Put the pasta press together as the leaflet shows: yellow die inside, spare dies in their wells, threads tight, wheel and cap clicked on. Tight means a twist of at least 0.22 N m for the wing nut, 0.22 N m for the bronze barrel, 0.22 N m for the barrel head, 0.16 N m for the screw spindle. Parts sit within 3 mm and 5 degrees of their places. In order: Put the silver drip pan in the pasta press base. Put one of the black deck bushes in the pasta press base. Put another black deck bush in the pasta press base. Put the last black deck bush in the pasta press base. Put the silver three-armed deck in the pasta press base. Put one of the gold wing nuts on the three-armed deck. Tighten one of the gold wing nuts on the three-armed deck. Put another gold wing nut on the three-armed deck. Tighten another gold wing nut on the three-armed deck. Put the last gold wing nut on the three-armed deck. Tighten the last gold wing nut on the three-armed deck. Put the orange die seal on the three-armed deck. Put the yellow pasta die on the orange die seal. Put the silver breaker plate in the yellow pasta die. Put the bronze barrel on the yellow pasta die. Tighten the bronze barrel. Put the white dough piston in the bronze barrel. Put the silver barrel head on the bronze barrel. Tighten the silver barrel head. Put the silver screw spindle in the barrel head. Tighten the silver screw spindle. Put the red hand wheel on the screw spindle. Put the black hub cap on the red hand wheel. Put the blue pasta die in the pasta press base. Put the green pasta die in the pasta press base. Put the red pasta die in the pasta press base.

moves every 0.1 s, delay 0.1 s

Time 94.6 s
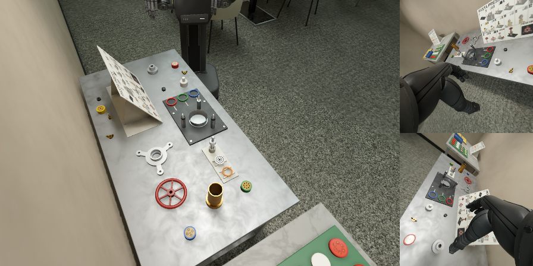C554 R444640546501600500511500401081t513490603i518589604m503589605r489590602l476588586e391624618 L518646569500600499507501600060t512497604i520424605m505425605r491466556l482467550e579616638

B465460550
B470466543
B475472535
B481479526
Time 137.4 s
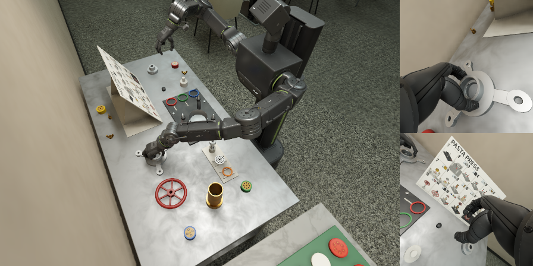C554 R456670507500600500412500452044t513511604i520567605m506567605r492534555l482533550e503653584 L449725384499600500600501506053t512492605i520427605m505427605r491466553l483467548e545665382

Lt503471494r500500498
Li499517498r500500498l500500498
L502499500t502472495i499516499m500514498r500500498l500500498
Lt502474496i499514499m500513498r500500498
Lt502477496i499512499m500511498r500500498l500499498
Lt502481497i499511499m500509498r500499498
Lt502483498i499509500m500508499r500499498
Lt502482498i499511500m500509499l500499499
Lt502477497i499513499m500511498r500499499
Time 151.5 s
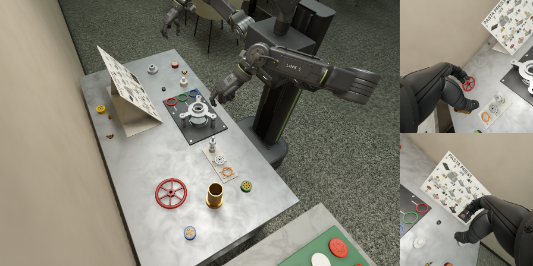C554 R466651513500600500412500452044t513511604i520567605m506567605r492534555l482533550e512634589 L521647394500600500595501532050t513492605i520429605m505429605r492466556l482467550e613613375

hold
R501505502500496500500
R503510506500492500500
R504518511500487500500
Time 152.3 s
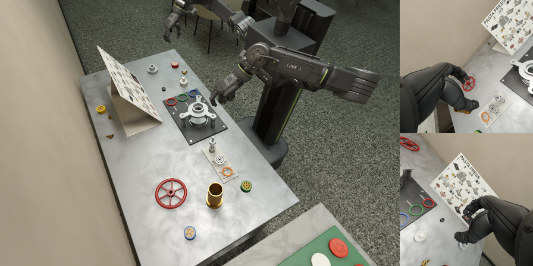C554 R466660517500600500423500436044t513511604i520567605m506567605r492534555l482533550e514645593 L520647394500600500595500532050t513492605i520429605m505429605r492466556l482467550e613613375

R506534521500477500500e518535513
R506535522500477500500e521527513
R505535523500477500500t500501500e522522512
R505536522500477500500i500499500m500499500e521518511
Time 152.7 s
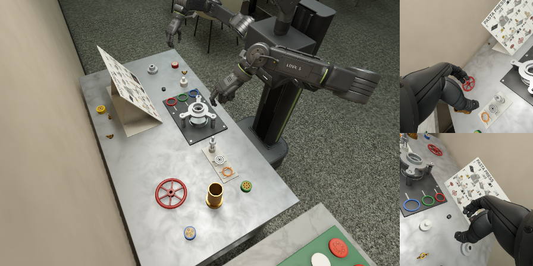C554 R467671524500600499442500419043t513512604i520567605m506567605r492534555l482533550e519658597 L520647394500600500595500532050t513492605i520429605m505429605r492466556l482467550e613613375

R505536521500477500500e519513509
R506538520500477500500e518509508
R506539519500477500500e516504507
R507543517500477500500e513503505
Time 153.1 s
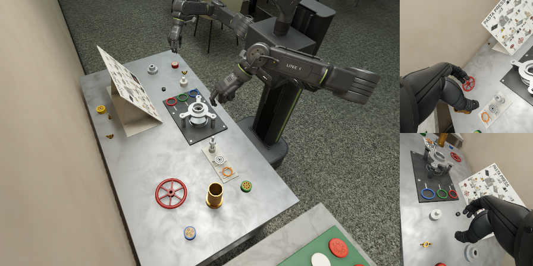C554 R469685531501600499467499406042t513512604i520566605m506566605r492534555l482533550e527663601 L520647394500600500595500532050t513492605i520429605m505429605r492466556l482467550e613613375

R508547515500477500500e510504504
R510552512500477500500e507505503
R512556510500478500500
R512554508501481500500
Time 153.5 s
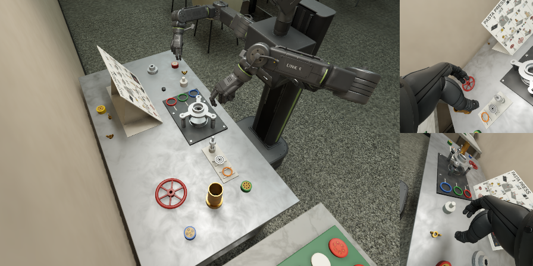C554 R472701535501600499491499400042t513512604i520566605m506566605r492534555l482533550e530665602 L520647394500600500595500532050t513492605i520429605m505429605r492466556l482467550e613613375

R511548507501484500500e499495500
R508538505500488500500
R506528503500491500500
R504517501500494501500
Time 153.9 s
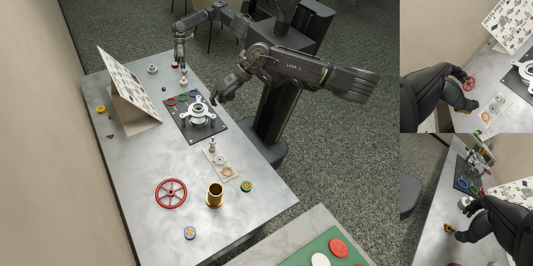C554 R474713537501600500506500400042t513512604i520566605m506566605r492534555l482533550e530664602 L520647394500600500595500532050t513492605i520429605m505429605r492466556l482467550e613613375

hold
hold
hold
hold
R502502500t500503500i500499500m500499500
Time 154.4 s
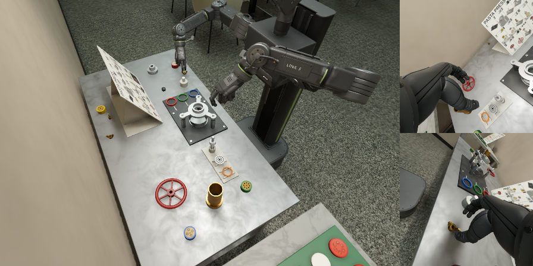C554 R475717537500600500510500400042t513512604i520566605m506566605r492534555l482533550e529663602 L520647394500600500595500532050t513492605i520429605m505429605r492466556l482467550e613613375

R502506500t500507500i500496500m500496500r500500499l500500499
R502511500t500502500i500499500m500499500r500499500l501500500
R501514500t500506499i500496499m500496499r500500499l500500499
R501517500500500500500t499498500i500499500m499500500r500500501l500500501
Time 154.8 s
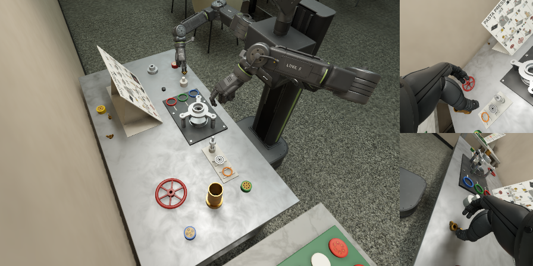C554 R475719537501600500510500400035t513516604i520564605m506564605r492534555l482533549e529663602 L520647394500600500595500532050t513492605i520429605m505429605r492466556l482467550e613613375

R501518500t500499500i500500501e494494498
R501517500i500501501m500500501e493493498
R501515500e494493498
R501512500i500499500
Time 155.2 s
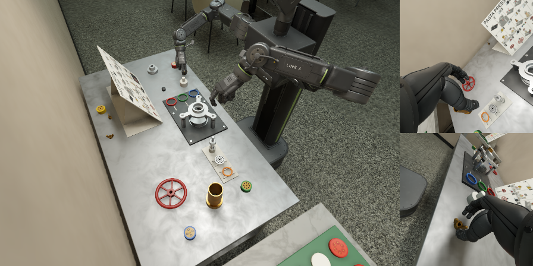C554 R475725537501600500510500400035t513516604i520564606m505563605r492534556l482533550e528662601 L520647394500600500595500532050t513492605i520429605m505429605r492466556l482467550e613613375

R501509500
R501506500
hold
hold
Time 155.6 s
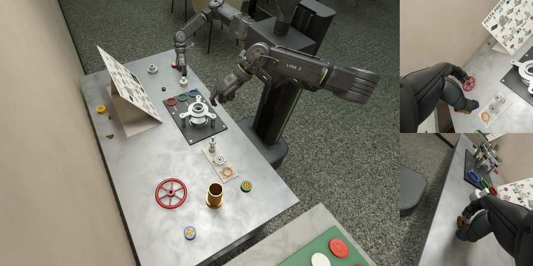C554 R475728537501600500510500400035t513516604i520563606m505563606r492534556l482533550e526661601 L520647394500600500595500532050t513492605i520429605m505429605r492466556l482467550e613613375

hold
Rt500504501i500494500m500494500
hold
Rt500504500i500493499
Rt500505500i500493500m500494500
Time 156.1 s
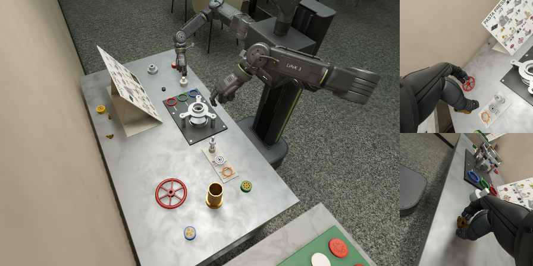C554 R475728537501600500510500400027t513518605i520558606m505558606r492534556l482533550e526661601 L521647394500600500595500532050t513492605i520429605m505429605r492466556l482467550e613613375

Rt500506500i500494500m500494500
Ri500495500m500494500
Rt500506500i500494500m500494500
Rt500507500
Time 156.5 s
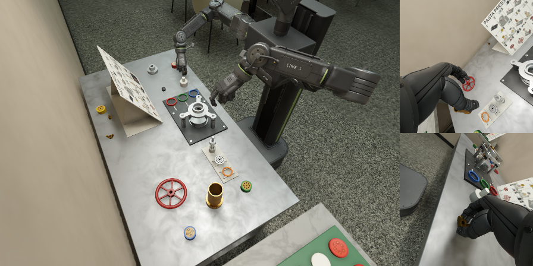C554 R475728537501600500510500400017t513522605i520551606m505551606r492534556l482533550e526661601 L521647394500600500595500532050t513492605i520429605m505429605r492466556l482467550e613613375

Rt500508499
Rt500506498i499497499m500498499
Rt500511497i499494498m500496498r500500498l500500499
Rt501516495i498492497m500494497l501500498
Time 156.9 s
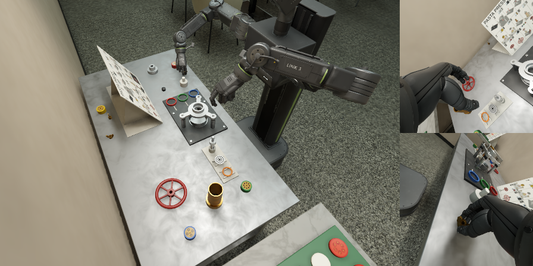C554 R475728537501600500510500400013t513524605i520549606m505548606r492534556l482533550e526661601 L521647394500600500595500532050t513492605i520429605m505429605r492466556l482467550e613613375

R501499500t502517495i498491497m499493497r500500497
R501491499l501500498
R501481499t503516495i498491496r500500498l500500498
R501467499t502511497i499492497m500497498r500500498l500500498
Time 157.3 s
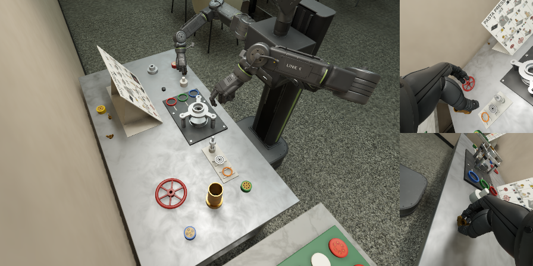C554 R475727537501600500510500400010t512526605i520549606m505547605r492534553l483533548e526661601 L520647394500600500595500532050t513492605i520429605m505429605r492466556l482467550e613613375

R502457499r500500498l500500498
R502448499t502512496r500500498l500500498
R503444496500498500500t502514496i498491497m500496498r500500498
R506447487500494500500t503515495m500495498r500500498l500501498
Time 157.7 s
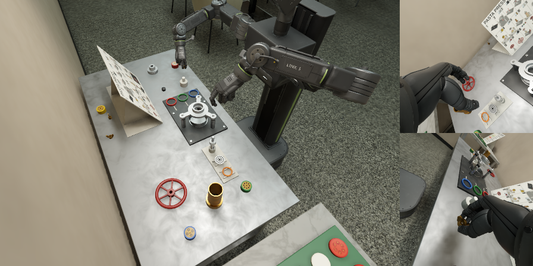C554 R475711537500600500510500400010t512526605i521549606m505547605r492534550l482533545e530661602 L521647394500600500595500532050t513492605i520429605m505429605r492466556l482467550e613613375

R510453475500488499500t503516495i497490496r500500498
R513464464500483499500r500501498
R514473457500480499500i497489496l500501499
R515480453500479500500
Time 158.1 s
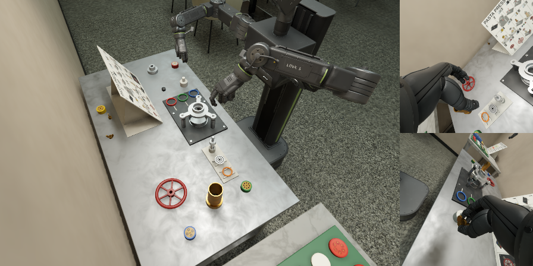C554 R478698527501600500525500403010t513526605i520549606m505547605r492535548l482534543e523658599 L520647394500600500595500532050t513492605i520429605m505429605r492466556l482467550e613613375

R515484452500478500500t502514496i498490496m500496498r499501499
R516486452500478500500t502512496
R517487452499477500500t502514496e462480469
R518487452499477500500t503516495i498489496m500495498r500501500
